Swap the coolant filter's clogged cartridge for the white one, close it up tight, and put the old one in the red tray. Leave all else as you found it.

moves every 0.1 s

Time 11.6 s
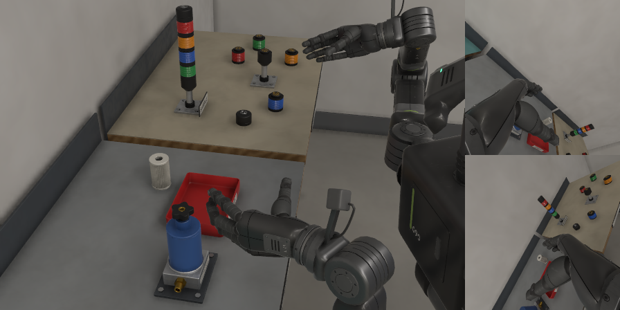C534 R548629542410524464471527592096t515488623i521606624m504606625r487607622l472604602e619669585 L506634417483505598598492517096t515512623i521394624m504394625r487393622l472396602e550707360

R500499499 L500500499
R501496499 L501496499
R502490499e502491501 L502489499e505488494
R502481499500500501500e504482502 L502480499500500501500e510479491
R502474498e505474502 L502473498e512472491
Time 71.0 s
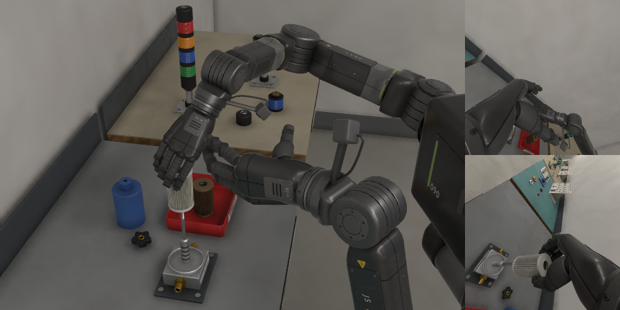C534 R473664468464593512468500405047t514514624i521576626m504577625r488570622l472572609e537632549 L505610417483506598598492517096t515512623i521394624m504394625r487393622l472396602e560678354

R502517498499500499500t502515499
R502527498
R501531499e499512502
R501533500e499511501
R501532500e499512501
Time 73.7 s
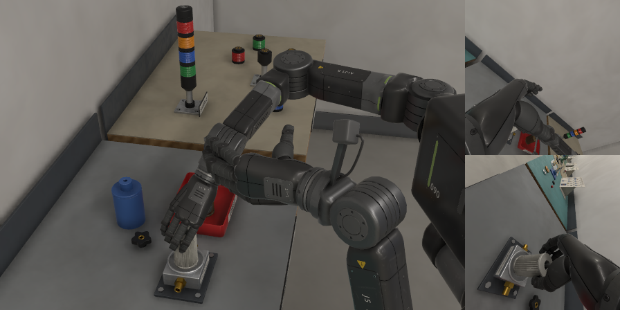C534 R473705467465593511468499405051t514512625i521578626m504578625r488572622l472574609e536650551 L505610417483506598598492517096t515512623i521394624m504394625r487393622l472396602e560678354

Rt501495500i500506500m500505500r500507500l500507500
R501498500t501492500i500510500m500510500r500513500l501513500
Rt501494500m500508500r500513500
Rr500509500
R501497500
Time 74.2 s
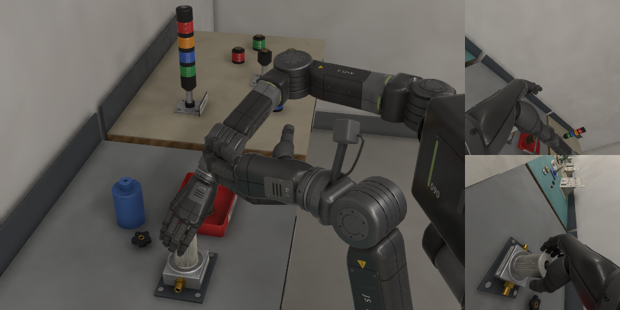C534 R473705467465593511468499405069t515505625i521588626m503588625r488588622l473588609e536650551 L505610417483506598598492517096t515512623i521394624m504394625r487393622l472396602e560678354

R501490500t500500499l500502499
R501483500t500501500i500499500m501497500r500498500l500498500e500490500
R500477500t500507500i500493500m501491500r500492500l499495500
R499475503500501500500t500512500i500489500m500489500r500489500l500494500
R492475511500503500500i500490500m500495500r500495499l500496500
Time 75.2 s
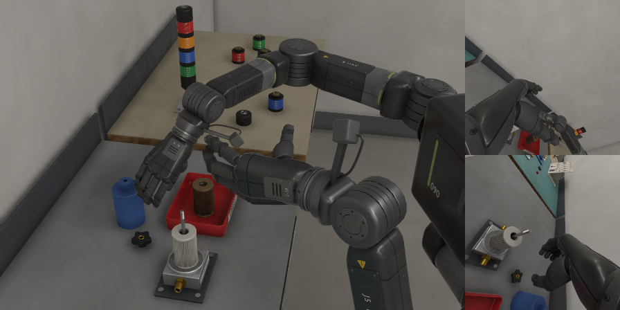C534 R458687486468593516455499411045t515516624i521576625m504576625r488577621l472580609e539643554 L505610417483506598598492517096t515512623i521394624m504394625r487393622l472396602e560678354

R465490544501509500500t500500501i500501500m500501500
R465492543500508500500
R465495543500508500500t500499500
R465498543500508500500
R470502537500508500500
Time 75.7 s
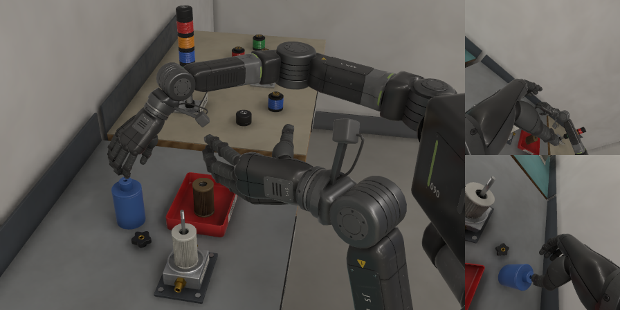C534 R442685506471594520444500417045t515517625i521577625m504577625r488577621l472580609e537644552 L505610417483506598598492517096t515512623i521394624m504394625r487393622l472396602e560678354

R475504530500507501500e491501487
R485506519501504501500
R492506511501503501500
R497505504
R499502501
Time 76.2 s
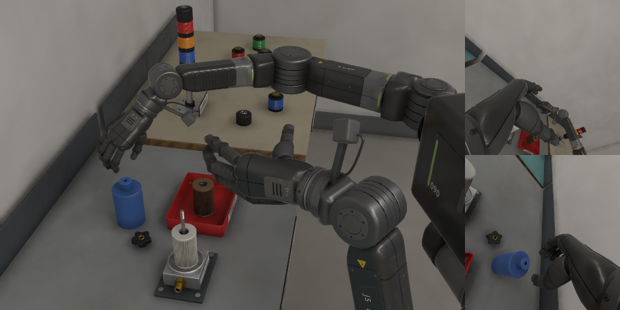C534 R434689516472593522438500422046t515517625i521577625m504577625r488577621l472580609e535645548 L505610417483506598598492517096t515512623i521394624m504394625r487393622l472396602e560678354

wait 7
R502498499
hold
hold
hold
R501504499
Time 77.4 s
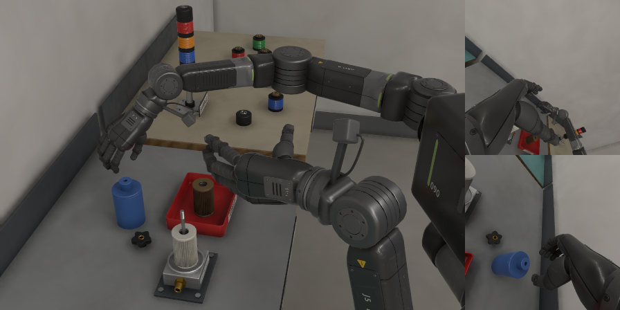C534 R434689516472593522438500422046t515517625i521577625m504577625r488577621l472580609e535645548 L505610417483506598598492517096t515512623i521394624m504394625r487393622l472396602e560678354

R502511498
R502520497
R502525498t500503500i500497500m500498500r500498500l500497500
R502525499t500506500i500495500m500495500r500496500l500495500
R501520499r500496500
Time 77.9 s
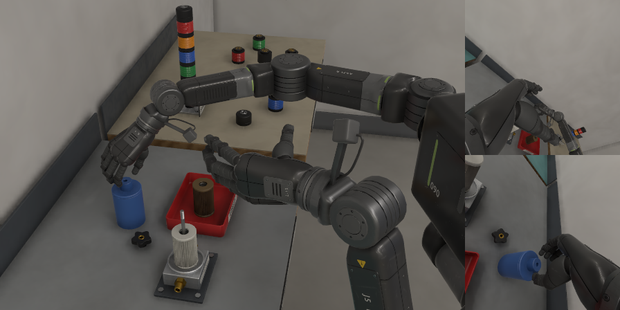C534 R434700515472593522438500422038t515520625i521573625m504574625r488575621l472576609e535650548 L505610417483506598598492517096t515512623i521394624m504394625r487393622l472396602e560678354

R501514499t500505500i500495500m500495500r500496500l500495500
R501510499t500505500i500495500m500495500r500496500l500495500
R501504500t500505500i500495500m500495500r500496500l500495500
Rt500505500i500495500m500495500r500496500l500495500
R502499499t500500499i500498500m500495500r500496500l500495500
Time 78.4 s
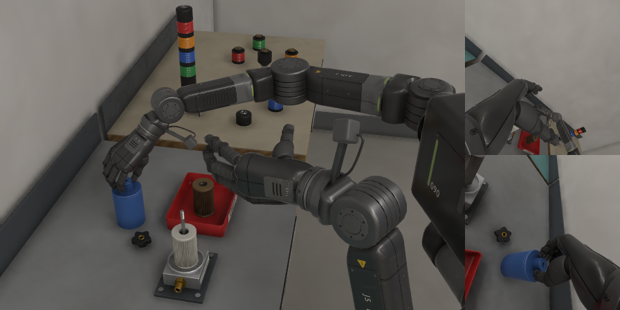C534 R434704515472593522438500422027t515525625i521567626m504568625r488569621l472568609e535652547 L505610417483506598598492517096t515512623i521394624m504394625r487393622l472396602e560678354

Rt500506498m500499499r500494500l500496500
Rt501514496i499494498m500498498
Rt501520494i499492497m500497498
Rt501518496i499492498m500495499
Rt501513497i500493498m500495499
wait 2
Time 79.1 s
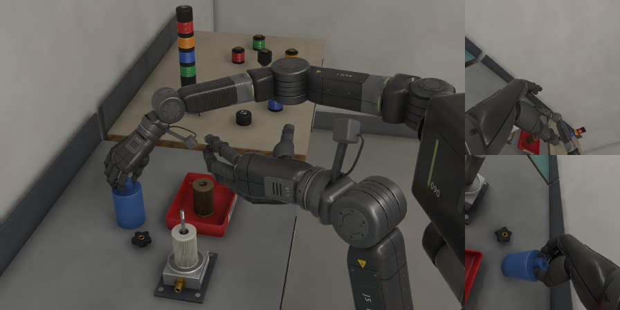C534 R434704515472593522438500422024t516529624i522567625m503569625r488563621l472565609e535652548 L505610417483506598598492517096t515512623i521394624m504394625r487393622l472396602e560678354

hold
R500499499
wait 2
Rt500513496
Rt501515496i499492498m501494498
Rt501517495i499490498m501493498
R502495498t501518494
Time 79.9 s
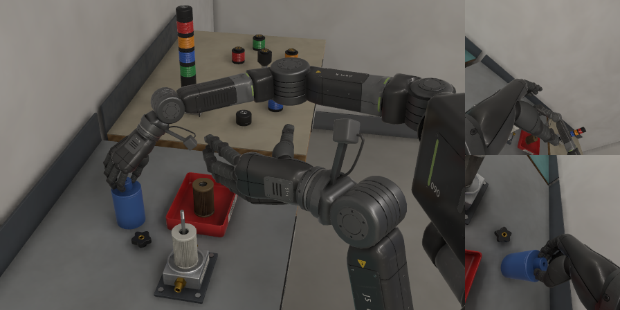C534 R434704515472593522438500422024t515529624i521566625m504568625r488563621l472565609e534652547 L505610417483506598598492517096t515512623i521394624m504394625r487393622l472396602e560678354

R504487495500499500500t501520494i499489497m501492497r500499500l500499500
R508476490500497500500t501519494
R515463484500495501500e504481509
R521455478500494501500
R525452474500494500500
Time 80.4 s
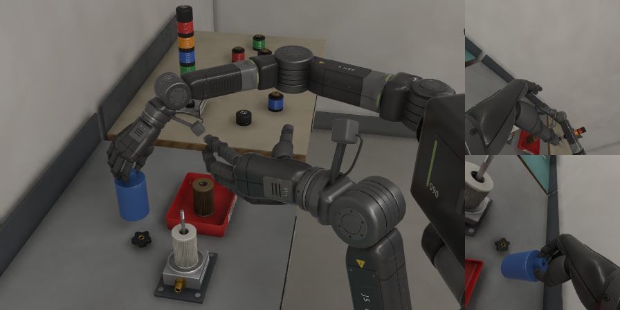C534 R440690508470593520443500418023t515529624i521566625m504568625r488562621l472564609e536646551 L505610417483506598598492517096t515512623i521394624m504394625r487393622l472396602e560678354

R525453471499494500500
R525455471499494500500
R526456469500494500500
R527457469500494500500e502479498
R528458468500494500500
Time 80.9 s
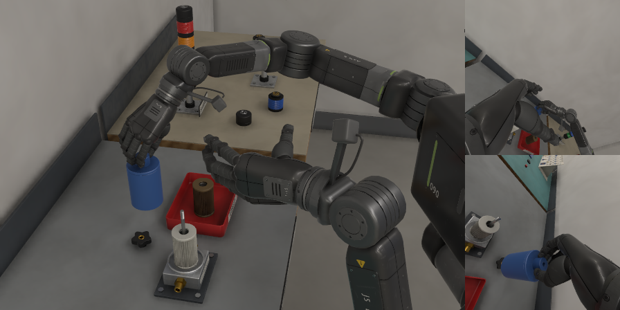C534 R452669493468593516452499412023t515529624i521566625m504568625r488562621l472564609e538637553 L505610417483506598598492517096t515512623i521394624m504394625r487393622l472396602e560678354

R528459468499494500500
R529460467499493500500
R530462466500493500500
R530466466500494500500
R528472467500495500500e498483489
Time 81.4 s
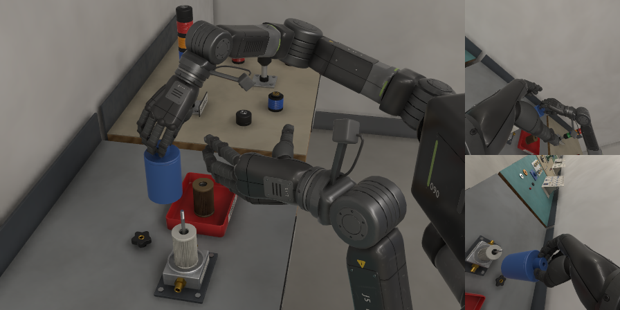C534 R466651476466593512462499407023t515529624i521566625m504568625r488562621l472564609e538629550 L505610417483506598598492517096t515512623i521394624m504394625r487393622l472396602e560678354

R525482472499495500500e499489493
R521493477499496500500e499494495
R515505485500497500500
R508510492500498500500
R504509497
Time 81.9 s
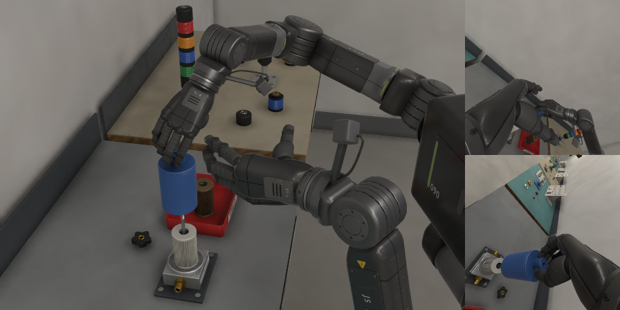C534 R473651468465593510467498406023t515529624i521566625m504568625r488562621l472564609e538626548 L505610417483506598598492517096t515512623i521394624m504394625r487393622l472396602e560678354

R502504499
hold
hold
hold
R501498500
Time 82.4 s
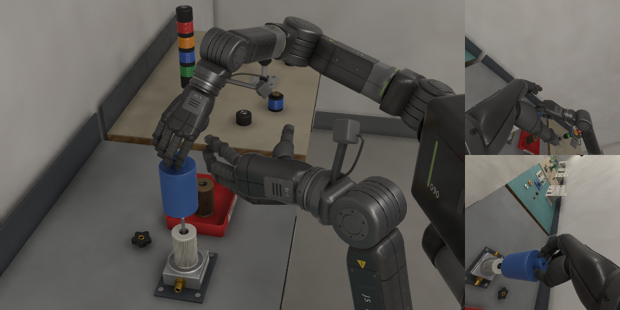C534 R473652467466593510467498406023t515529624i521566625m504568625r488562621l472564609e538627548 L505610417483506598598492517096t515512623i521394624m504394625r487393622l472396602e560678354

R501503500
R502512501
R503523501
R503532501
R502534500e500513505
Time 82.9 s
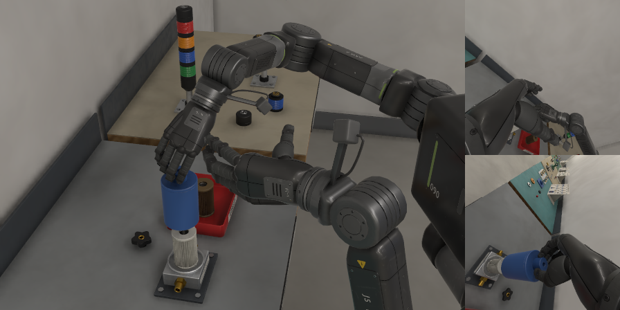C534 R474663468466593510467498406023t515529624i521566625m504568625r488562621l472564609e538631550 L505610417483506598598492517096t515512623i521394624m504394625r487393622l472396602e560678354

R501529500500500499500e499510502
R502524500e500509503
R502522500e500510503
R502521500e499510502
R501518500e499508501
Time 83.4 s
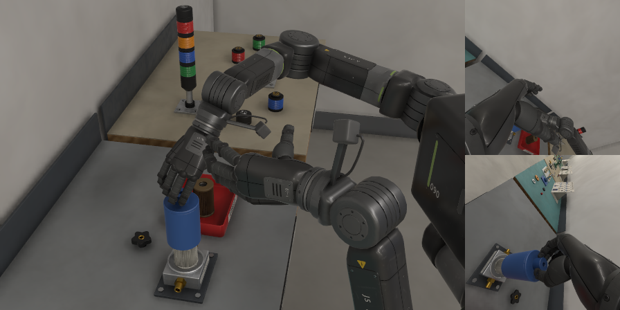C534 R474676468467594510467499405023t515529624i521566625m504568625r488562621l472564609e538637551 L505610417483506598598492517096t515512623i521394624m504394625r487393622l472396602e560678354

R501511500
hold
hold
hold
Rt501518495m500491497
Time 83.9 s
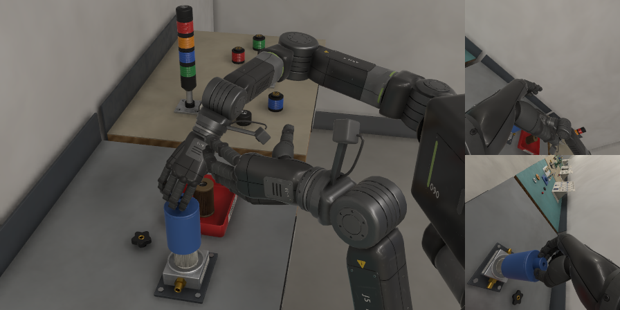C534 R474679468467594510467498405023t515529624i521566625m504568625r488562621l472564609e538638552 L505610417483506598598492517096t515512623i521394624m504394625r487393622l472396602e560678354

hold
R501498500
R502498501
hold
hold
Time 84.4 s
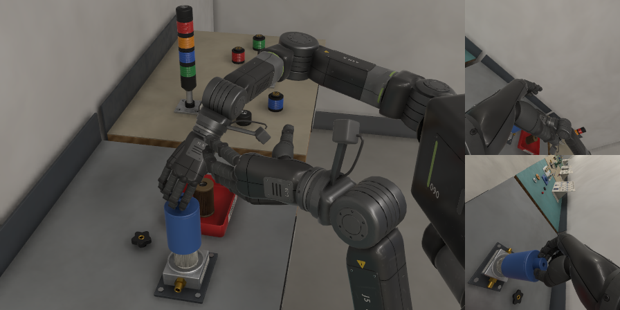C534 R474679468467594510467498405023t515529624i521566625m504568625r488562621l472564609e538638552 L505610417483506598598492517096t515512623i521394624m504394625r487393622l472396602e560678354

hold
R501498499
R501499498
R501500498501500500500
R501502499
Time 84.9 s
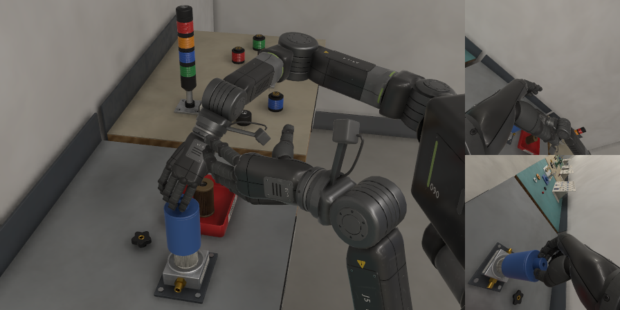C534 R474679468467594511467499405023t515529624i521566625m504568625r488562621l472564609e537638551 L505610417483506598598492517096t515512623i521394624m504394625r487393622l472396602e560678354

R501503500
R502504500
R502504500
R502504500
R501503499
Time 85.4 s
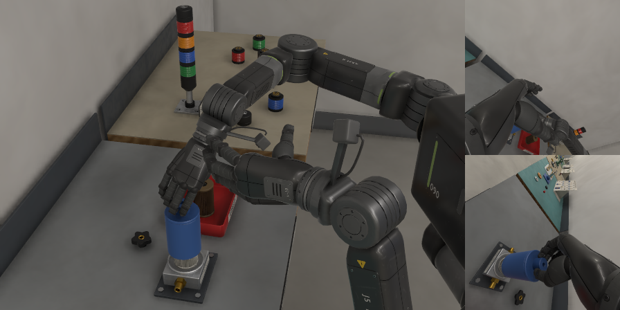C534 R474682468467594511467499405023t516529624i521566625m504568625r488562621l472564609e537639552 L505610417483506598598492517096t515512623i521394624m504394625r487393622l472396602e560678354

R501503499
R501504500
R502504500
R502504500
R502504500
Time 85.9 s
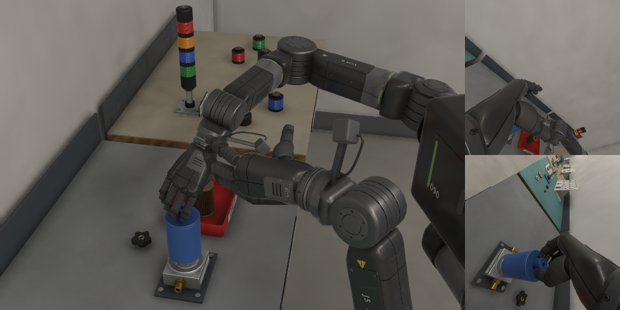C534 R474686468467594511467499405023t516529624i521566625m504568625r488562621l472564609e537641552 L505610417483506598598492517096t515512623i521394624m504394625r487393622l472396602e560678354

R501504500
R501504500t500518494m501491496
R501504500
R501504500
R501504500
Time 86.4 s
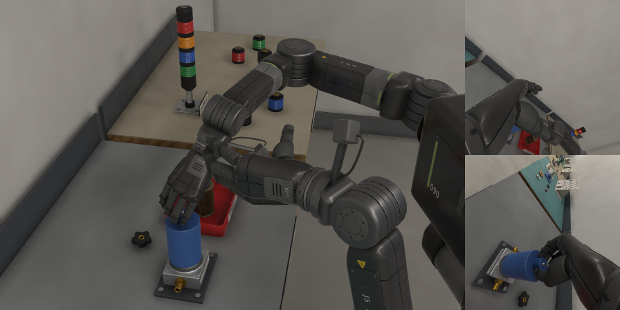C534 R474689468467594511467499405024t516528624i521566625m504568625r488562621l472564609e537642552 L505610417483506598598492517096t515512623i521394624m504394625r487393622l472396602e560678354

R501504500
R502504500
R502504500
R501504500
R501504500
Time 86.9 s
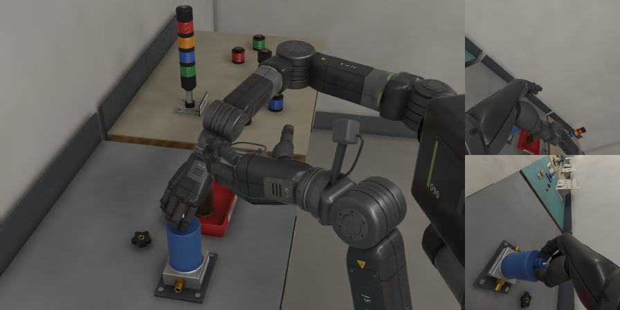C534 R474691468467594511467499405024t515528624i521566625m504568625r488562621l472564609e537643552 L505610417483506598598492517096t515512623i521394624m504394625r487393622l472396602e560678354

R501504500
R501503500
hold
hold
R501498500
hold
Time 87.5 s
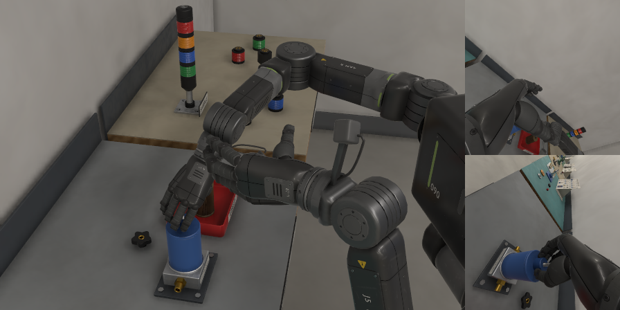C534 R474693468467594511467499405023t515529624i521566625m504568625r488562621l472564609e537644552 L505610417483506598598492517096t515512623i521394624m504394625r487393622l472396602e560678354

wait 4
R501499501t500509498i500495499m500495499
Rt500501500i500499500m500499500
Rt500499500i500501500m500501500r500501500l500501500
Rt500499500i500501500m500502500r500502500l500502500
Rt500498500i500502500r500503500l500503500
Rt500497500i500503500m500502500r500504500l500504500
Rt500490500i499509500m500508500r500510500l500512500
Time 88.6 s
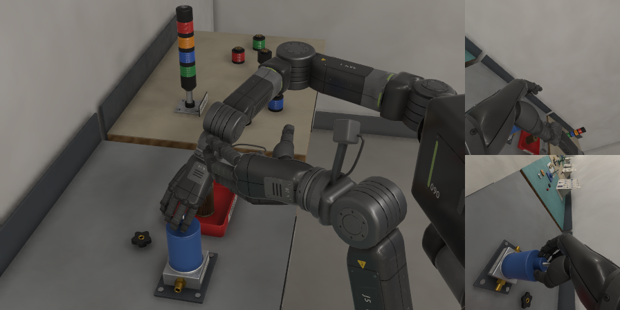C534 R474693468467594511467499405030t515525624i522569625m504571625r488565621l472567609e537644552 L505610417483506598598492517096t515512623i521394624m504394625r487393622l472396602e560678354

Ri499509500r500511500l500512500
Rt500494500i500505500m500505500r500509500
Rm500500499
Rm500499500
hold
R501494499t500495500i500505500m500504500r500505500l501505500
